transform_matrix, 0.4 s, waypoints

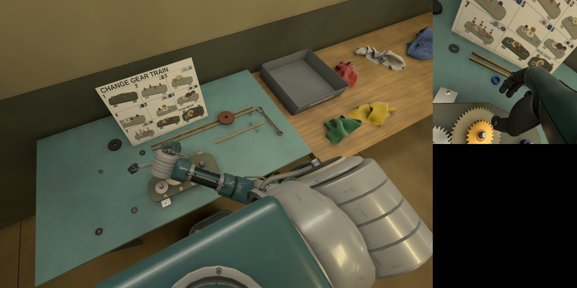R 427 34 950, -2 1 -100, 98 -21 -2, 42, tips 16 18 124, 24 75 126, 6 75 125, -10 41 66, -21 39 60. Base. Camera 110 -29 1615, 40 -19 -90, -43 -90 0
matrix: 0.209 0.978 -0.019 0.427 0.978 -0.209 0.014 0.034 0.009 -0.021 -1.000 0.950; gripper: 0.042; thumb: 0.016 0.018 0.124; index: 0.024 0.075 0.126; middle: 0.006 0.075 0.125; ring: -0.010 0.041 0.066; little: -0.021 0.039 0.060
base: 0.000 0.000 0.000

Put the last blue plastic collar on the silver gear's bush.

matrix: 0.618 0.786 -0.010 0.467 0.786 -0.617 0.013 0.026 0.004 -0.016 -1.000 0.935; gripper: 0.039; thumb: 0.015 0.019 0.124; index: 0.023 0.074 0.126; middle: 0.006 0.074 0.126; ring: -0.010 0.041 0.065; little: -0.021 0.039 0.059
